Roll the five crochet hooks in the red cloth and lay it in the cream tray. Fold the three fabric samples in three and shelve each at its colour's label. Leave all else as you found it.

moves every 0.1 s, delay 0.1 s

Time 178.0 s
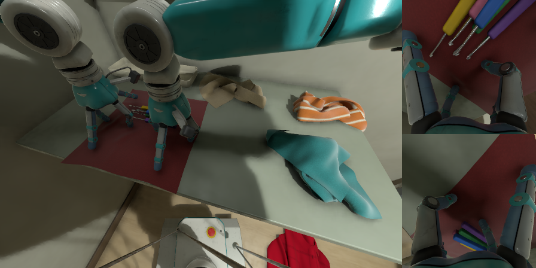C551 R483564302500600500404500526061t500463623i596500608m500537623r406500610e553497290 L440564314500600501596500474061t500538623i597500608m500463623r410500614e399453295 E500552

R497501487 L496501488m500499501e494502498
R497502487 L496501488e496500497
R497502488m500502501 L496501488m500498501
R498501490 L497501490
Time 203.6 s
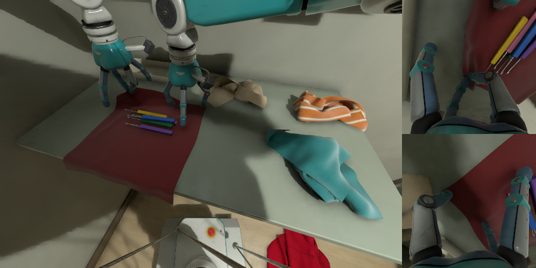C551 R488562332500600500400500506079t500453623i593500611m500546623r404500609e546490292 L446554337500600500584500445000t500507621i575500622m500496619r424500622e405455297 E500552

hold
R501500500
hold
hold
R500500499t500503500m500496500
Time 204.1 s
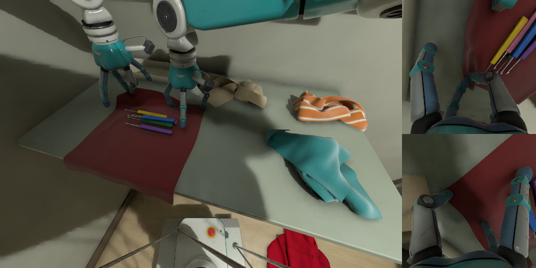C551 R488563332500600500400500506079t500453623i593500611m500546623r404500609e545490291 L446554337500600500584500445000t500507621i575500622m500496619r424500622e405455297 E500552

Rt500511499i502500498m500484498r502500502
R499500499t500522495i499500500m500469492r504500503 L500498499
Rt500533489i497500502m500456482r505500504
R499498499t500528490i496500503m500465485r505500504
R499496500t500515495i499500501m500481492r504500503
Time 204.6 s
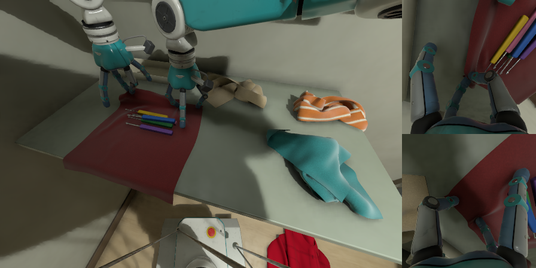C551 R488564332500600500400500506035t500473619i590500614m500521618r407500611e545490291 L446554337500600500584500445000t500507621i575500622m500496619r424500622e405455297 E500552

Rt500499502i503500498m500502503r501500501
Rt500488507i504500497m500518511r497500498
R499499499t500477508i507500494m500532513r494500495
R498500499t500489506i504500496m500520510
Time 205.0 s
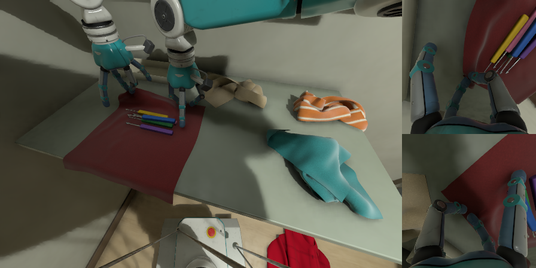C551 R487563332500600500400500506011t500484617i589500615m500508613r409500613e544490291 L446554337500600500584500445000t500507621i575500622m500496619r424500622e405455297 E500552

R498500499t500489503i506500495m500518505
Rt500478502i505500496m500507502r498500498
R499499499t500478501
Rt500490500m500500501
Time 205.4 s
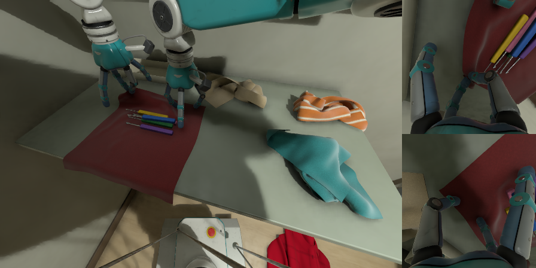C551 R487563332500600500400500506051t500467623i595500609m500531623r405500609e543490291 L446554337500600500584500445000t500507621i575500622m500496619r424500622e405455297 E500552

R500498500t500508499m500499500
R500498499t500510499m500497500
R499499499t500512500
R499500499t500505499m500492498
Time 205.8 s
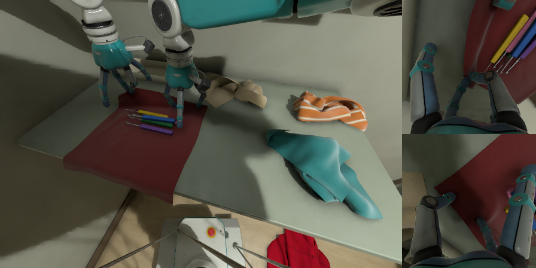C551 R486563332500600500400500506057t500461623i597500608m500531623r404500609e543490291 L446554337500600500584500445000t500507621i575500622m500496619r424500622e405455297 E500552

Rt500517495i497500502m500475490r501500502
Rt500505500i499500500m500499500r499500500
Rt500503501m500505502
R500499499i502500498
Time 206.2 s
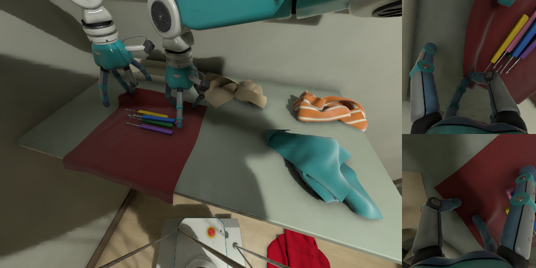C551 R486564332500600500400500506028t500474621i594500610m500516619r404500609e542490290 L446554337500600500584500445000t500507621i575500622m500496619r424500622e405455297 E500552

R500498499i501500499
R501495499i501500500m500504501 L499497498
R503490498 L497496497
R504484498 L495494495
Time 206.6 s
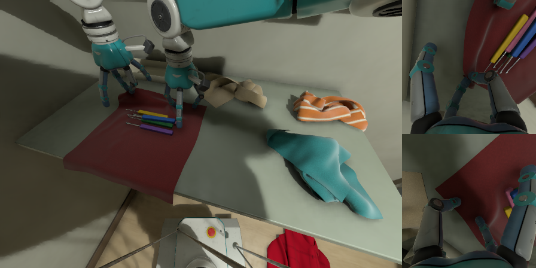C551 R486563332500600500400500506042t500472623i596500608m500527623r404500609e543490291 L446554337500600500584500445000t500507621i575500622m500496619r424500622e405454297 E500552

R504481497500501500500t500499500e513490508 L495492494
R505479498500504500500 L494492493
R507480498500508500500t500498500m500502500 L493493492
R506484498500512500500 L494494492
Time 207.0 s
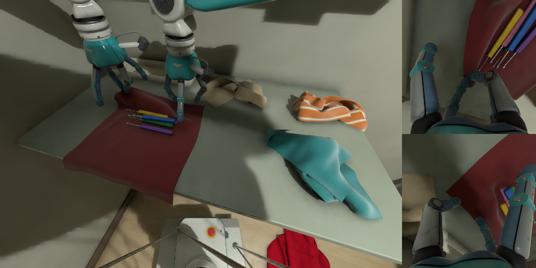C551 R488556331500600500400500508044t500471623i596500609m500529623r404500609e549486294 L443551334500600500584500445000t500507621i575500622m500496619r424500622e402452296 E500552

R505488498500515500500t500498500m500503500 L495495494
R503490498500517500500 L496496495
R502492499500517500500t500498500m500502500 L498497496
R502494499500517500500 L498497497
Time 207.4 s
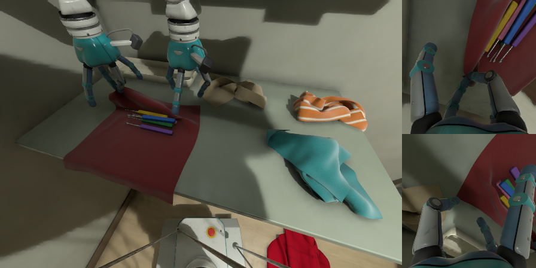C551 R490550331500600500404500529049t500469623i596500609m500531623r404500609e553485296 L441550332500600500584500445000t500507621i575500622m500496619r424500622e399450295 E500552

R502495499500517500500t500497500m500502500 L498498497
R502496499500517500500t500498500 L498498497
R502496500500517500500t500497500m500503500 L498497498
R502497500500517500500
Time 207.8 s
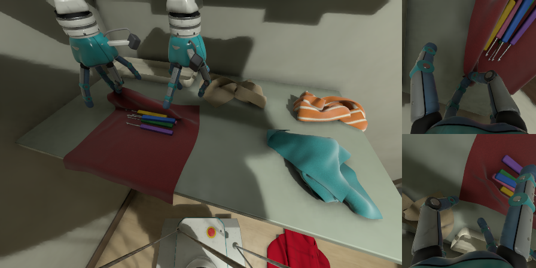C551 R491549331500600500415500553053t500466623i596500609m500533624r404500609e554485296 L440549331500600500584500446000t500507621i575500622m500496619r424500622e398449294 E500552

R501497499500517500500t500498500m500503500
R500498499500516500500 L500499498
R500498500500516500500t500499500
R501498500500513500500t500499500
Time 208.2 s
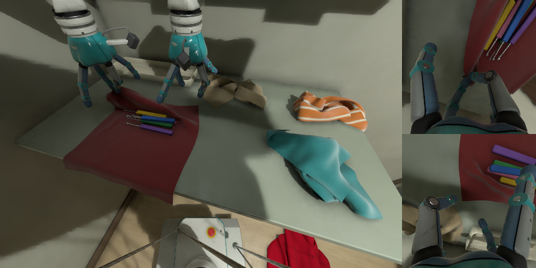C551 R492548331500600500431500573058t500464623i596500609m500536624r404500609e555486295 L440549331500600500584500445000t500507621i575500622m500496619r424500622e398449294 E500552

R501499500500509500500 L499498499
R501499500500505500500
hold
R500498499
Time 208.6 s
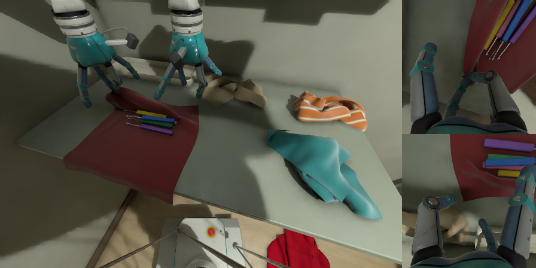C551 R492548331500600500443500582059t500463623i596500609m500536624r404500609e554486295 L440549331500600500584500445000t500507621i575500622m500496619r424500622e398449294 E500552

hold
hold
R500499499500504500500
R500499499500508500500
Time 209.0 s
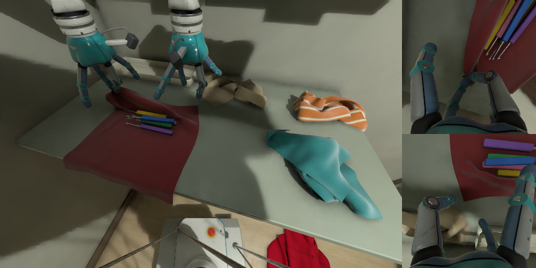C551 R492548331500600500443500582060t500463623i596500609m500536624r404500609e555486295 L440549331500600500584500445000t500507621i575500622m500496619r424500622e398449294 E500552

R499499498500512500500
R499499498500515500500t500501500m500499500e502499499
R500499497500516500500
R500499497501516500500m500498500
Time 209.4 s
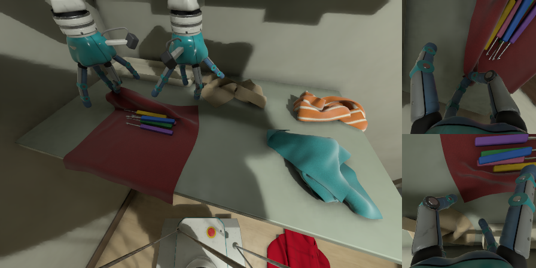C551 R492548331500600499458500591059t500464623i596500609m500536624r404500609e554487295 L440549331500600500584500445000t500507621i575500622m500496619r424500622e398449294 E500552

R499501497500517500500m500499500
R499501497500517500500t500501500m500498500
R499502496500516500500m500500499
R499502495500516500500m500498500
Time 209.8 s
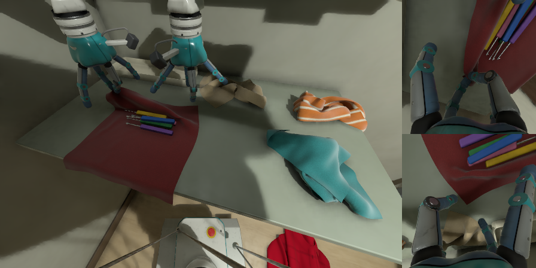C551 R492549330500600500482500598057t500464623i596500609m500535624r404500609e555488295 L440549331500600500584500445000t500507621i575500622m500496619r424500622e398449294 E500552

R499503495500517500500t500501500m500499500
R499504495500517500500m500499500
R499504496500516500500t500501500
R499504496500516500500m500499500
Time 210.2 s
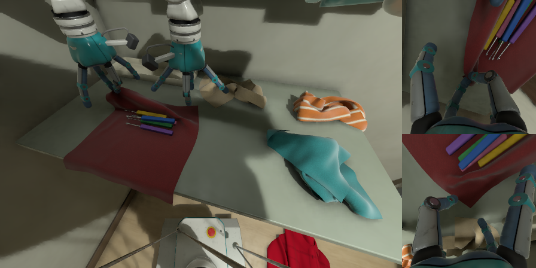C551 R491551328500600500507500600055t500465623i596500609m500534623r404500609e555491294 L440549331500600500584500445000t500507621i575500622m500496619r424500622e398449294 E500552

R499506495500517500500t500505499m500493499r501500500
R498507495501517500500t500501500m500499500r500500499
R496511495501515500500t500505499m500494498r500500499
R495514496500513500500t500500501m500502500r497500497
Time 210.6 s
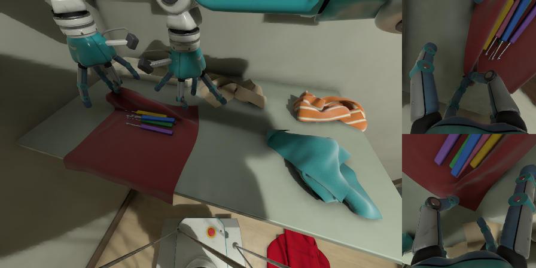C551 R491554326500600500532500595048t500468623i596500609m500530623r406500611e554494292 L440549331500600500584500445000t500507621i575500622m500496619r424500622e398449294 E500552

R495512497500510500500r497500497
R496509497500507500500
R498505498t500499500
hold
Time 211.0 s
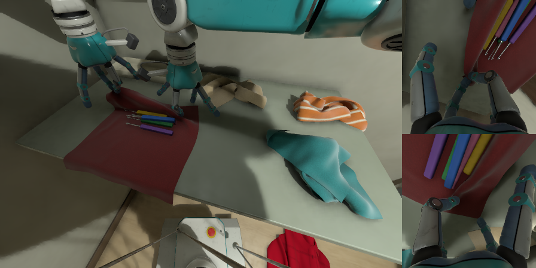C551 R489560325500600500547500588049t500469624i596500609m500531623r407500612e551497290 L440549331500600500584500445000t500507621i575500622m500496619r424500622e398449294 E500552

hold
hold
R500502500
R500506500
R500507499
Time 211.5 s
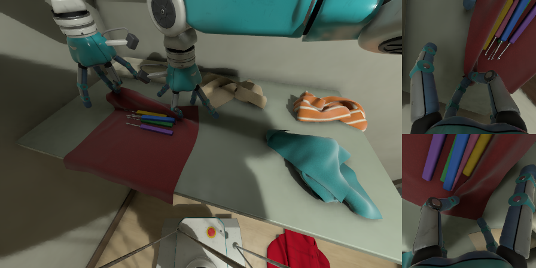C551 R488561325500600500547500588050t500468623i596500609m500532623r407500612e550497289 L440549331500600500584500445000t500507621i575500622m500496619r424500622e398449294 E500552

R500507499e499500499
hold
hold
hold
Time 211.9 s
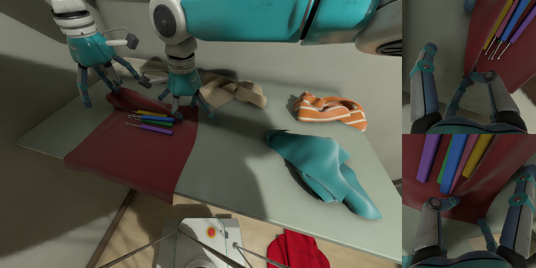C551 R488564325500600500547500588050t500468623i596500609m500532623r407500612e550497289 L440549331500600500584500445000t500507621i575500622m500496619r424500622e398449294 E500552

Rm500500501 L500498500
R500501499t500504499m500496499
Rt500514495i498500502m500482494r498500498
R500501498t500524490i496500504m500468485r501500501
R500500498t500528485i493500505m500463477r503500502
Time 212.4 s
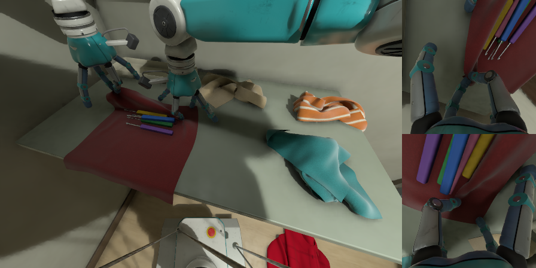C551 R488564325500600500547500588034t500476621i595500609m500524620r408500612e550497289 L440549331500600500584500445000t500507621i575500622m500496619r424500622e398449294 E500552

R500498498t500521489i494500505m500472483r504500503
R500497497t500485509i504500496m500520512r496500496
Rt500483511i506500495m500520513r493500494
R499498498m500521512
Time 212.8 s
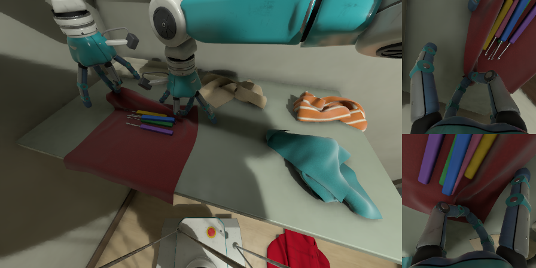C551 R488564324500600500547500588006t500487618i593500612m500507615r410500613e550498289 L440549331500600500584500445000t500507621i575500622m500496619r424500622e398449294 E500552

R499498498t500497502m500509505
R499499497t500499501m500503502
R499500497t500468502m500499501
R499500497t500470500
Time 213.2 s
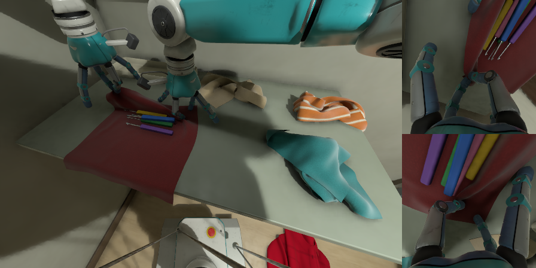C551 R488564324500600500547500588028t500480623i594500611m500521623r404500609e550498289 L440549331500600500584500445000t500507621i575500622m500496619r424500622e398449294 E500552

Rt500482500m500497500
R499501497t500504499m500497500
R499500496m500496501
R499500496t500512500m500497501
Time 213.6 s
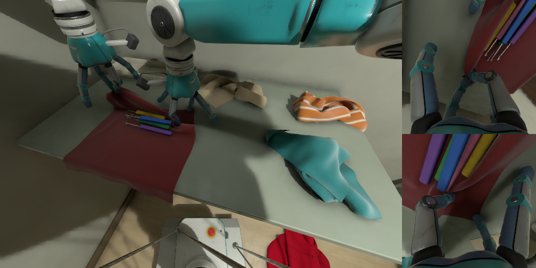C551 R487564323500600500547500588044t500462623i594500611m500519623r404500609e550498289 L440549331500600500584500445000t500507621i575500622m500496619r424500622e398449294 E500552

Rt500512500
Rt500512500
Rt500512500m500499500
Rt500506499m500493498
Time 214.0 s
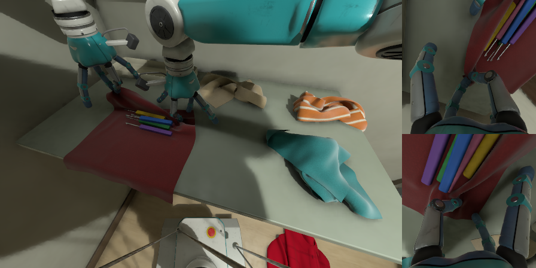C551 R487564323500600500547500588027t500476623i594500610m500516623r404500609e550498289 L440549331500600500584500445000t500507621i575500622m500496619r424500622e398449294 E500552

Rt500514493i500500499m500476487r503500503
Rt500522486i497500502m500464474r505500504
R499499499t500524484i495500504m500466470
R499498498t500516489i495500504m500479481r505500504
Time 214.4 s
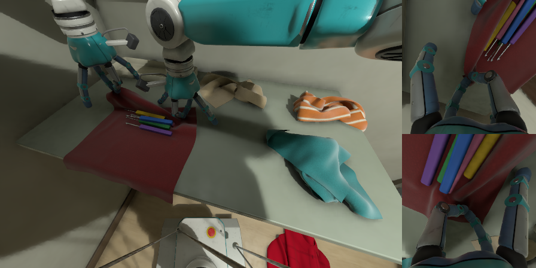C552 R487564323500600500547500588000t500489618i591500613m500497614r407500611e550498289 L440549331500600500584500445000t500507621i575500622m500496619r424500622e398449294 E500552

Rt500493505i507500494m500517509r496500496
Rt500494505r495500496
Rt500497505
Rt500500502i503500497
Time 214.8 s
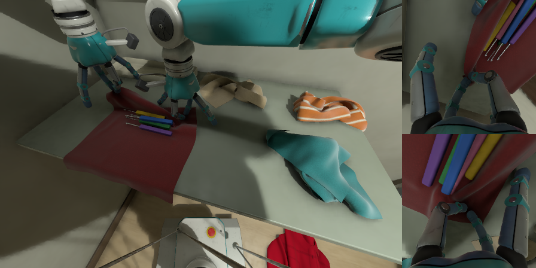C551 R487564323500600500547500588008t500486621i593500612m500507620r405500610e550498289 L440549331500600500584500445000t500507621i575500622m500496619r424500622e398449294 E500552

Rt500501501i503500497m500500501
Rt500505498i501500499m500492497r502500502
Rt500511495i501500500m500483491r505500504
R500499499t500518489i498500501m500474482
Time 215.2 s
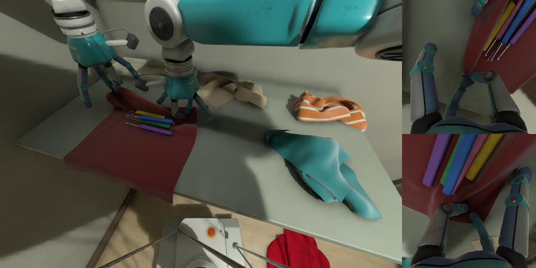C551 R487564323500600500547500588006t500489621i592500612m500508621r404500609e550498289 L440549331500600500584500445000t500507621i575500622m500496619r424500622e398449294 E500552

Rt500520486i496500503m500473477r505500504
Rt500517488i495500504m500478481r505500504
R500498499t500498502i505500496m500504503r496500496
Rt500505497i502500498m500494497r498500499
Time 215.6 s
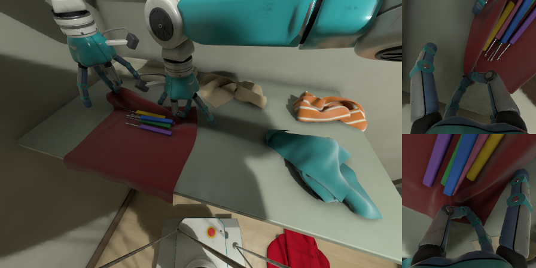C551 R487564322500600500547500588000t500494620i589500614m500501617r410500614e550498289 L440549331500600500584500445000t500507621i575500622m500496619r424500622e398449294 E500552

Rt500497502i506500494m500507504r494500495
R499499499t500508496i503500498m500491495r499500499
Rt500499502i505500495m500506504r497500497
Rt500505497i504500497m500494497r499500500
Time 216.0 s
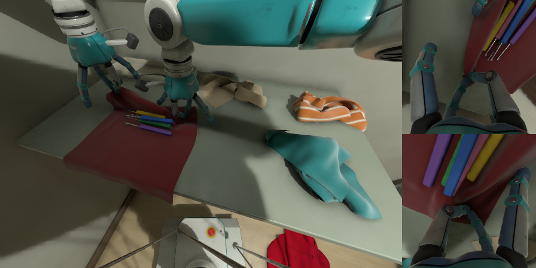C551 R487564322500600500547500588000t500493621i592500612m500503619r406500611e550498289 L440549331500600500584500445000t500507621i575500622m500496619r424500622e398449294 E500552

Rt500498502i503500497m500505503r497500498
Rt500505497i500500501m500492496r501500501
Rt500512493i495500504m500484489r504500503
Rt500497502i501500499m500503502r499500499
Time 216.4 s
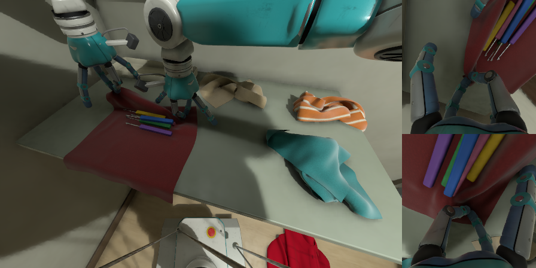C551 R487564322500600500547500588000t500494621i596500609m500504621r405500610e550498289 L440549331500600500584500445000t500507621i575500622m500496619r424500622e398449294 E500552

Rt500497502r498500498
R501498499t500497503i506500495
Rt500497503i503500497
Rt500497502i503500497m500502501
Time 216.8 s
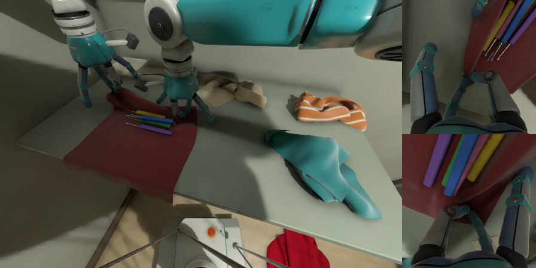C551 R487564322500600500547500588000t500493622i594500610m500507622r404500609e550498289 L440549331500600500584500445000t500507621i575500622m500496619r424500622e398449294 E500552

Rt500503501m500497501
R501498499t500504501
Rt500504500m500496500
Rt500506500m500493502
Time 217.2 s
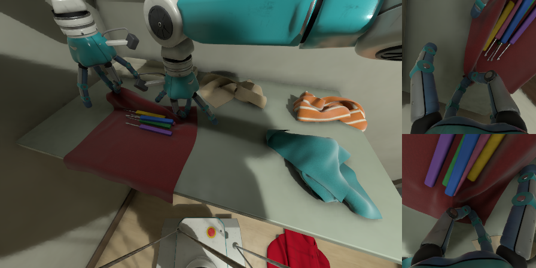C551 R487563322500600500547500588000t500496624i596500608m500506624r404500608e550498289 L440549331500600500584500445000t500507621i575500622m500496619r424500622e398449294 E500552

Rt500505499m500493501
Rt500507496i499500501m500488496
Rt500521486i497500503m500471481r504500503
Rt500532475i495500504m500458463r505500504
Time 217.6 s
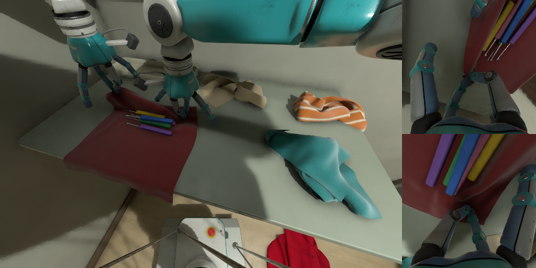C551 R487563322500600500547500588000t500494626i596500608m500502626r404500608e550498289 L440549331500600500584500445000t500507621i575500622m500496619r424500622e398449294 E500552

Rt500535471i495500504m500456456r505500504
Ri495500504r505500504
Ri495500504r505500504
R501498499i495500504r505500504 L500499499500498500500
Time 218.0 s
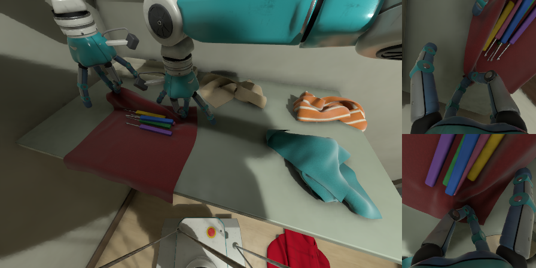C551 R487563322500600500547500588000t500495625i591500613m500502626r409500613e550498289 L440549331500600500584500445000t500507621i575500622m500496619r424500622e398449294 E500552

R501496499i494500504r506500504 L500499499500496500500
R501491499t500533472i494500504r506500504 L500499499500494500500
R501487499i494500504r506500503 L500499499500491500500
R501485498i494500503m500454455r506500503 L500499499500490500500
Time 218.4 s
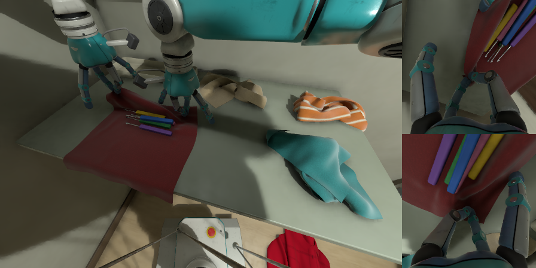C551 R487561322500600500547500588000t500497624i584500617m500503627r416500617e551498289 L440549331500600500588500452000t500507621i575500622m500496619r424500622e398449294 E500552

R501486497r506500503 L500499499500490500500
R501487495r505500503 L500500498500489500500
R501488494t500500499i502500499m500499497r498500499 L500499497500489500500e503497501
R500490494i509500495r491500495 L500500498501491500500
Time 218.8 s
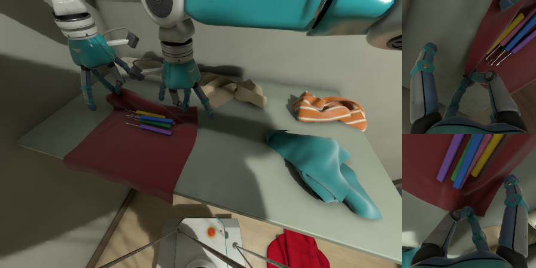C551 R488556321500600500547500588000t500497624i579500620m500503627r422500621e553496290 L440550330500600500594500467000t500507621i575500622m500496619r424500622e398449294 E500552

R500493495i512500493m500499496r487500492 L500500499501494500500
R500496496i512500492m500497496r487500492 L499500499500497500500
R500498498t500510494i506500495m500485490r493500495
Rt500513492m500480487r499500499 L500497499
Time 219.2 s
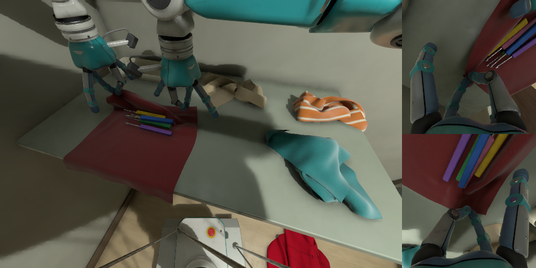C551 R488554319500600500547500588000t500496624i591500613m500506625r409500613e554496291 L439551330500600500597500474000t500507621i575500622m500496619r424500622e399448294 E500552

Rt500514491i500500499m500478485r502500501
Rt500514490i496500503m500476483r504500503
Rt500514490m500475482r504500503 L500499499
Rt500516489m500472479r504500503
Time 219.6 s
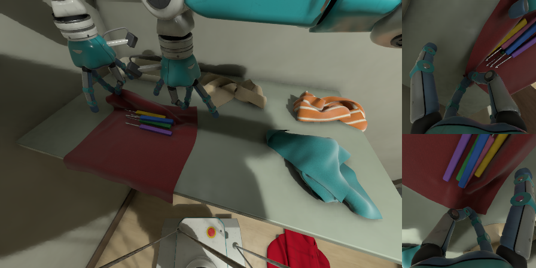C551 R488554319500600500547500588000t500499622i590500613m500506625r411500614e554496291 L439550330500600500597500474000t500507621i575500622m500496619r424500622e399448294 E500552

R500498499500499500500t500518487i495500503m500469475r505500503
R501498500500495500500t500518486i495500503m500469474
R501497502500491500500t500518487i495500503m500469475r504500502
R501497503500487500500t500518486i496500502m500468474r503500502
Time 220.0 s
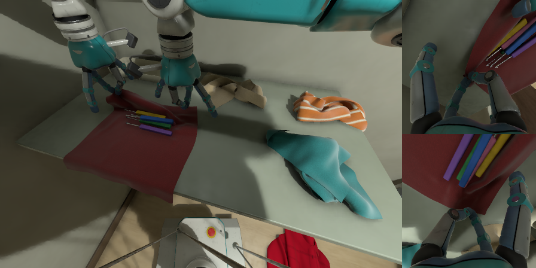C551 R488553319500600500543500590000t500499622i585500617m500506625r416500617e554496291 L440550330500600500597500474000t500507621i575500622m500496619r424500622e399448294 E500552

R501496502500484500500t500519486i497500502m500467472
R502496502500483500500r502500501
R502496502500483500500i498500501r502500501
R502496503500483500500t500518486m500467473
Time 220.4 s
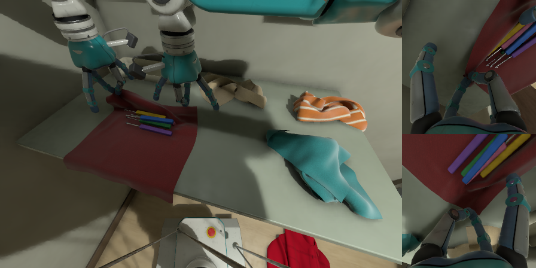C551 R489553321500600500520500598000t500500622i582500619m500506625r419500619e555494292 L440550330500600500597500474000t500507621i575500622m500496619r424500622e399448294 E500552

R501497503501483500500m500468474
R501497503501483500500m500468473e501493504
R502497502500483500500m500467472
R502496503500483500500t500519486
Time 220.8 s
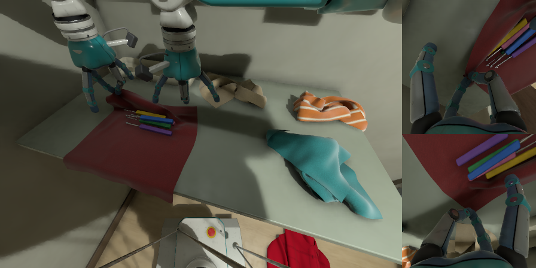C551 R489551322500600500494500600000t500500622i580500619m500506625r419500619e555492293 L439550330500600500597500474000t500507621i575500622m500496619r424500622e399448294 E500552

R502496503500483500500m500466471
R502496503500483500500t500518486m500467472
R501497503500483500500t500517487m500468474
R501497503500483500500
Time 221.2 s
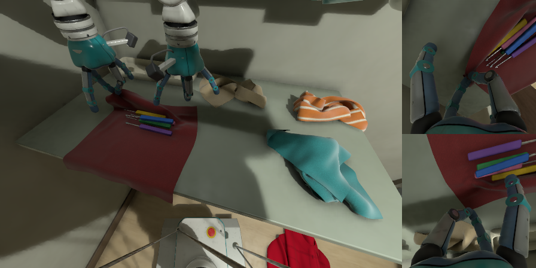C551 R490550324500600500468500595000t500500622i580500619m500506625r419500619e556490294 L440550330500600500597500474000t500507621i575500622m500496619r424500622e399448294 E500552

R501496502500483500500t500518486i501500500m500468473
R502496502500483500500
R501497502500485500500
R501497502500488500500m500467472
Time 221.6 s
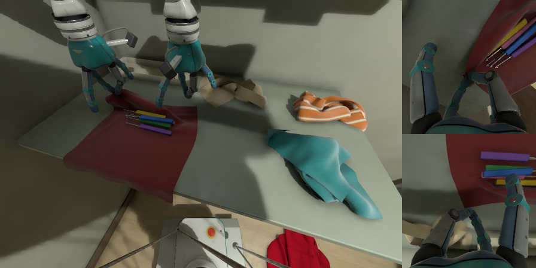C551 R490550326500600500445500584000t500500622i581500619m500506625r419500619e556488295 L439550330500600500597500474000t500507621i575500622m500496619r424500622e399448294 E500552

R500497501500492500500i499500500
hold
hold
R500499499t500515489m500470476
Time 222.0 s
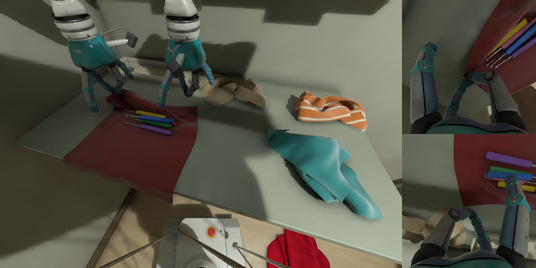C551 R491549326500600500438500578000t500500622i580500619m500506625r419500619e556487295 L440550330500600500597500474000t500507621i575500622m500496619r424500622e399448294 E500552

Rt500510493m500476483r501500500
Rt500487505i497500502m500501499r503500502
Rt500455508i494500503m500540505r506500503
Rt500437503i493500503m500563500r507500503
Rt500442498i494500503r506500503
Rt500469495
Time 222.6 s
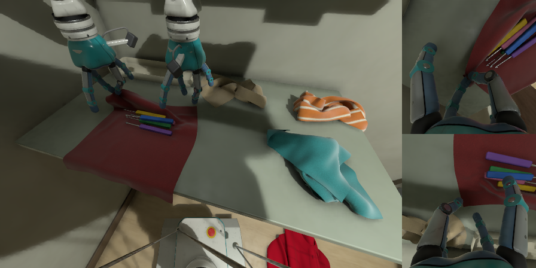C551 R491549326500600500438500578055t500463630i576500622m500532630r424500622e556487295 L440550330500600500597500474000t500507621i575500622m500496619r424500622e399448294 E500552

Rt500484495m500520494
Rt500492497
Rm500506498
Rt500503499i495500500m500498499r505500500
